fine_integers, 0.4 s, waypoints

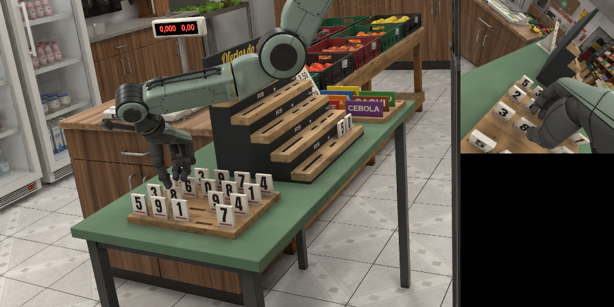R 598 40 876, 0 -1 -100, -25 -97 1, 28, tips 20 33 149, 31 80 150, 8 80 150, -13 48 80. Base. Camera 19 1319 1391, 30 -90 -32, -95 -27 -13
59840,3982,87618,31097,-3972,23,2783,1955,3300,14884,3073,7982,15012,771,8004,14969,-1331,4809,7957,0,0,0

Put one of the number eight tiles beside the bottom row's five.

60276,3907,85196,31003,-4299,1,2770,1966,3276,14888,3071,7988,15010,769,8009,14966,-1333,4808,7967,2,2,0
